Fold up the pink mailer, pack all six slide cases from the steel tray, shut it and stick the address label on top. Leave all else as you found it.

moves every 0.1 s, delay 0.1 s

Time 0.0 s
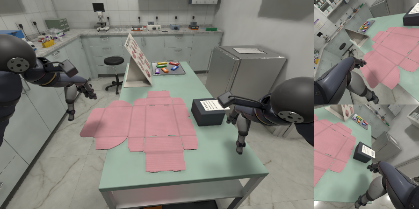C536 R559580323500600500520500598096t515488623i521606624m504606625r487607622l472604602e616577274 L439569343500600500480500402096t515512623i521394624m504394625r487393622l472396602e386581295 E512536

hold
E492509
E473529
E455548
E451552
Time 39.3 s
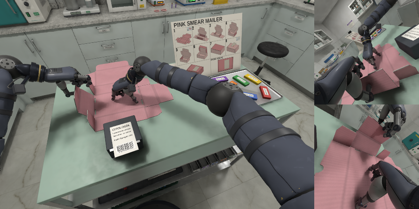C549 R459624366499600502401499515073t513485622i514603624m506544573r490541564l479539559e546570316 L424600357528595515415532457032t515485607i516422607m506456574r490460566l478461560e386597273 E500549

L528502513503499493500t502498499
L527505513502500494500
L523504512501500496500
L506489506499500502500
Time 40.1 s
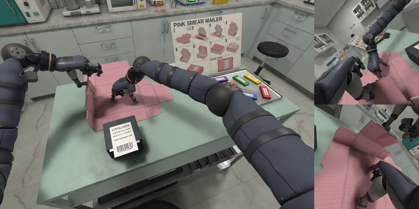C549 R459624366499600501401499515073t514485622i514603624m506544573r490541564l479539559e546570316 L434589361529594516416533457030t516484607i516422607m506456574r490460566l478461560e389594281 E500549

L495495502
hold
L499502503
R504513501t502514503i501491502 L500502502499499501500t499504504i499496506
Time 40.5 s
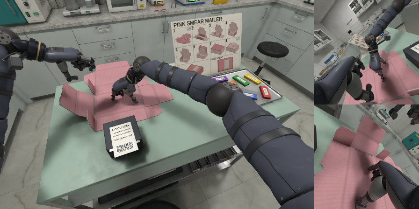C549 R459624366499600501401499515073t513485622i514603624m506544572r490541564l479539558e546570316 L431583360524596513415527456030t516484607i516422607m506456574r490460566l478461560e387589283 E500549

R508495501t502528505i502477504m500500498r500500498l500500499 L504502502497495504500t500508512i499489517
R513475503t503544503i503461502m500500497r500500497l500500498 L507502501494490508500t500516516i500481516
R524466507t503548497i504456495m500500497l501501498e525482504 L510502499493488510500t500521511i501484508
R534467509501499502500i503471493m500500497r500500497l501501498e531484504 L511502496493487511500t501515504
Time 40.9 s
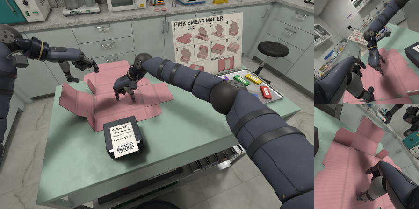C549 R463620365500600500401500515034t515512627i516578629m506544570r490541563l478539557e550567315 L432584359517598510417520448047t516494620i514407624m506456574r490460566l478461560e388588282 E500549

R499500498500500500500t499473498i498533499m500500505r500500504l500499504e497501500 L501498498501501500500t500508500i500495499
Rt499469496i497535499l500499504 L496498501t500503500
Rt500482487i498518484 L493502502t499502500
Rt500501483i500495481 Li500499500
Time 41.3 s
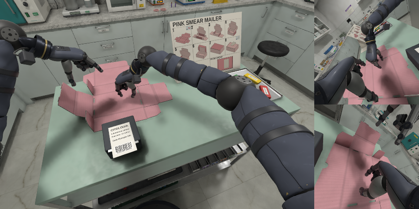C549 R464616366500600500401500515034t516514624i516583626m506543573r490540565l479539559e551566317 L433584358513599508418515445068t516510624i515397624m506456574r490460566l478461560e386587283 E500549

Rt500513495i501489498m500500499r500500499l500500499
Rt500521493i502481494m500500497r500500497l501500497
R501500500t499495499i499503499m500500499r500499500l501500500 L501500499500499500500
R510496503501499501500t499490496i499509494m500500501r500500502 L502503499498496502500
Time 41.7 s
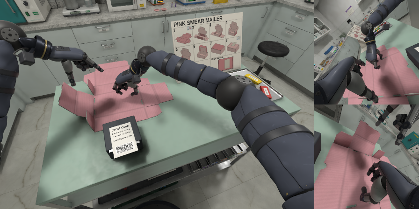C549 R465616366500600501401500515017t516525611i516570614m506544573r490541564l479539558e551565316 L433584358513599508418515445069t515511624i515396624m506456574r490460566l478461560e386587283 E500549

R526490508502497504500m500500502r500500502l500500502 L508505497496492506500
R538486511503495505500t500497498r500500501 L516505495494490508500
R541486511503495505500 L519506495494490509500
R536492513505494507500 L519519499496493506500
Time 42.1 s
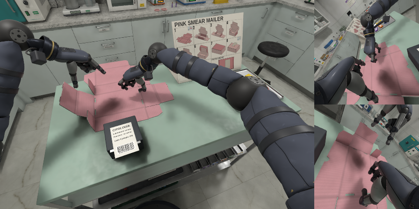C549 R475612369496600503401495511031t515516608i516578608m506544574r490540566l479539560e561566316 L436586357506600504423507436069t515511624i515396624m506456574r490460566l478461560e388586284 E500549

R529500515507491510500e523512495 L520535504
R526505517508490511500 L520547505
R527506517508490511500 L517550504500500500500
R520504511506493507500 L512551503
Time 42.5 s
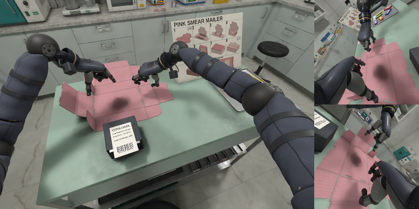C549 R488610376481598512402481498031t516516607i516579608m506544574r490540566l479539560e572571314 L445599358500600500427500431069t515511624i515396624m506456574r490460566l478461560e391591285 E500549

R508501504502497503500 L506551502
L501537501
R498500499 L499516500
hold
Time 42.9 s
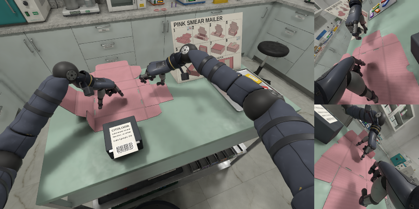C549 R493611379474595515404475491031t516516607i516579608m506544574r490540566l479539560e573574313 L448619359500600500427500431069t515511624i515396624m506456574r490460566l478461560e393599279 E500549

hold
hold
hold
hold
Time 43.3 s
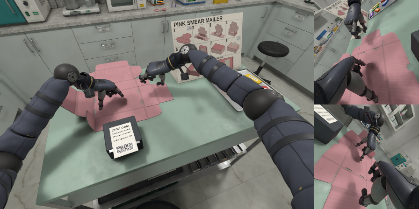C549 R492611379474595515404475491031t516516607i516579608m506544574r490540566l479539560e573574313 L448620359500600500427500431069t515511624i515396624m506456574r490460566l478461560e393599279 E500549

L501498498
L501497497
hold
hold
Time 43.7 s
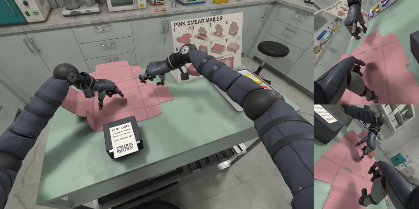C549 R492611379474595515404475491031t516516607i516579608m506544574r490540566l479539560e573574313 L448619358500600500427500431069t515511624i515396624m506456574r490460566l478461560e393599279 E500549

hold
L501500500
R502500500 L502500501 B500500502
R503500500 L502500501 B500500504
R503500500 L502500501 B500500506
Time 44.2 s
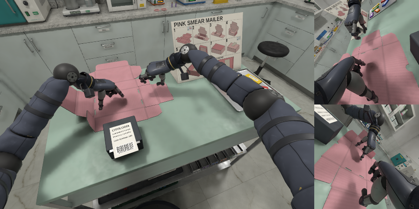C549 R493611379474595515404475491031t516516607i516579608m506544574r490540566l479539560e573574313 L448619358500600500427500431069t515511624i515396624m506456574r490460566l478461560e393599279 E500549

R504500500500501500500 L503500501500501500500 B500500507
R506500500 L505500501 B500500509
R508500500500502500500 L508500502500501500500 B500500511
R509500500 L509500503500502500500 B500500513
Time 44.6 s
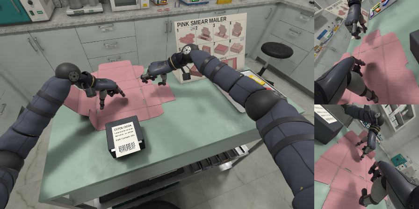C549 R495611379474595515404475492031t516516607i516579608m506544574r490540566l479539560e575574312 L450619359500600500427500432069t515511624i515396624m506456574r490460566l478461560e394599280 E500549

R512500500500502500500 L510500503500502500500 B500500514
R514500499500502500500 L512500504500503500500 B500500516
R516500499500503500500 L514500504500503500500 B500500517
R517500500500503500500 L516500504500503500500 B500500519
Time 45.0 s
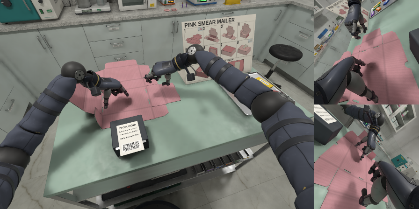C549 R499611379474595516403475494031t516516607i516579608m506544574r490540566l479539560e579575312 L454619360500600500425500434069t515511624i515396624m506456574r490460566l478461560e397600282 E500549

R519500500500503500500 L517499505500503500500 B500500520
R520500499500504500500e519497494 L518499505500504500500 B500500521
R522500499500504500500 L520500505500504500500 B500500521
R524499498500504500500 L522500505501504500500 B500500522
